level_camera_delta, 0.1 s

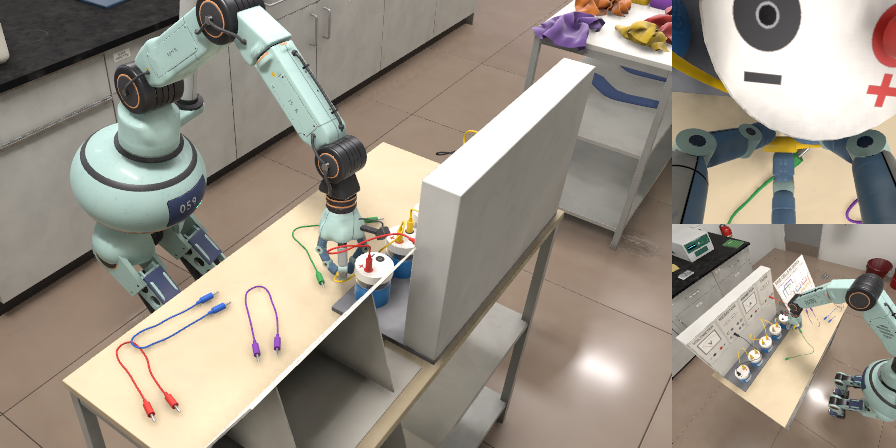R 34 942 1065, 4 99 -12, -86 -3 -51, 17, tips 0 -16 144, 14 8 145, -15 8 145. Base. Camera 984, 1 61 79, 100 -2 0

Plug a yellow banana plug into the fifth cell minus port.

R500500500500500500498t500500500i498501500m502499499
